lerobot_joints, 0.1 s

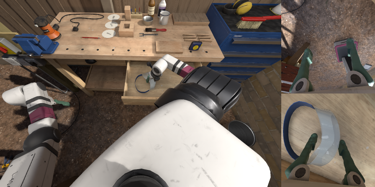R joints -8 50 100 -139 75 -148, 344 -400 773, 25 -12 -96, -43 -90 0, 62. L joints 50 4 49 9 -97 11, 562 212 819, 0 0 -100, 0 -100 0, 100. Torso joints 755. Camera 96 -43 1383, 32 -30 -90, -69 -73 0
{"right_j1.pos": -8.0, "right_j2.pos": 49.6, "right_j3.pos": 99.9, "right_j4.pos": -139.2, "right_j5.pos": 75.0, "right_j6.pos": -147.9, "right_grip.pos": 62, "left_j1.pos": 50.1, "left_j2.pos": 4.4, "left_j3.pos": 48.7, "left_j4.pos": 8.9, "left_j5.pos": -96.5, "left_j6.pos": 10.9, "left_grip.pos": 100, "t1.pos": 755.3}

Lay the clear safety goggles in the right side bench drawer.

{"right_j1.pos": -8.0, "right_j2.pos": 49.6, "right_j3.pos": 99.9, "right_j4.pos": -139.2, "right_j5.pos": 75.0, "right_j6.pos": -147.9, "right_grip.pos": 72, "left_j1.pos": 50.1, "left_j2.pos": 4.4, "left_j3.pos": 48.7, "left_j4.pos": 8.9, "left_j5.pos": -96.5, "left_j6.pos": 10.9, "left_grip.pos": 100, "t1.pos": 755.3}
